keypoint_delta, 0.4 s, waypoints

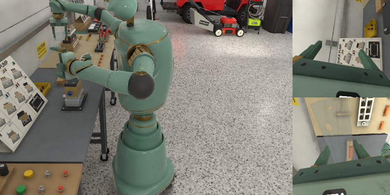R -578 491 1715, 0 100 -1, 98 1 22, 67. L -391 420 1056, -77 10 64, 8 100 -6, 110. Base. Camera 1567, 2 49 87, 100 -4 0

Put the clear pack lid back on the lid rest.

R503608617504501518497500486 L550492397501512487489513494 B500500500
